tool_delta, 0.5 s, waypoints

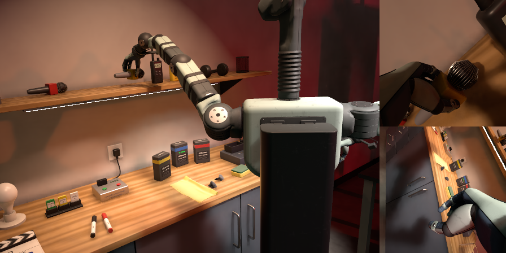R 600 495 1198, -9 98 20, -96 -14 25, 13, tips 13 22 105, 13 57 105, 5 37 62, -8 34 55. L -285 97 1467, -19 97 18, 71 26 -65, 45, tips 12 -11 105, 18 -69 105, 3 -69 105, -11 -65 103. Camera 1514, -1 25 97, 100 6 0

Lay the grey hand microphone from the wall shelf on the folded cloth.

R499501501500500500499t500500500i499501500m501500500r500500500 L511521497500502508486t503467491i499519497m500512498r500500500
